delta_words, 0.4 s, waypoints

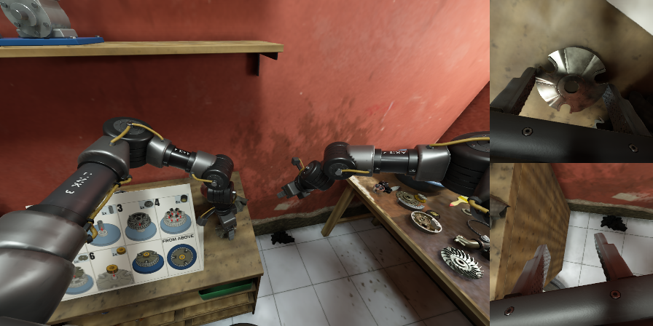R 171 523 452, -26 87 43, 86 0 51, 55. L -74 599 341, 0 100 0, -48 0 87, 83. Base. Camera 625, 0 63 78, 100 0 0

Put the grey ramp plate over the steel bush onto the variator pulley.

R near 1 tipaway 0 L left 35 up 59 away 27 tipnear 3 ccw 13 tipleft 3 close 10 B500500500
